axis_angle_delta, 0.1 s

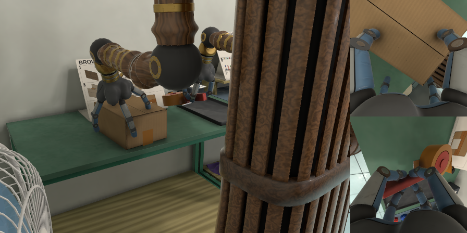R 535 -270 923, 32 1 -95, 62 -76 20, 23, tips 0 -20 176, 19 -5 176, -4 23 176, -21 7 175. L 530 91 908, 23 -33 -91, -22 -93 29, 190, tips 0 105 179, 104 0 179, 0 -105 179, -105 0 179. Base. Camera -439 622 1296, 73 -59 -33, -63 -78 1

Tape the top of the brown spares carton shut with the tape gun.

right position: 2.6 0.7 4.0; rotation: 0.81 0.19 -0.56 9.5; gripper: 0.8; thumb: -0.1 1.9 -1.2; index: -2.4 2.1 -1.8; middle: 1.4 -2.7 -1.8; ring: 2.2 -2.3 -1.5
left position: -0.3 0.0 -0.6; rotation: 0.63 0.78 0.01 2.1; gripper: 17.5; thumb: 0.0 -0.6 0.2; index: -1.4 -0.2 0.3; middle: 0.0 0.0 0.0; ring: 0.0 0.0 0.0
base: 0.0 0.0 0.0
